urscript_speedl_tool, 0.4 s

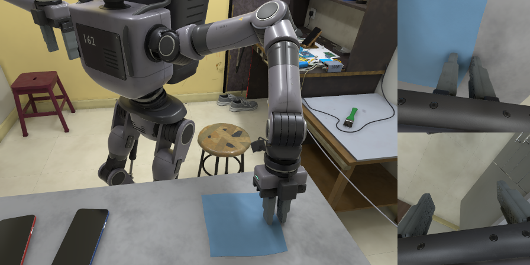R -387 257 758, 0 100 0, 81 0 -59, 94. L 174 487 372, 4 98 -18, 99 -1 16, 21. Camera 1403, 1 58 81, 100 -1 0

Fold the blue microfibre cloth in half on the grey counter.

speedl(in_tool([0.000, 0.000, 0.000, 0.00, 0.00, 0.00]), a=5) # right
rq_move(0) # right
speedl(in_tool([0.000, -0.001, 0.000, 0.00, 0.01, 0.02]), a=5) # left
rq_move(218) # left
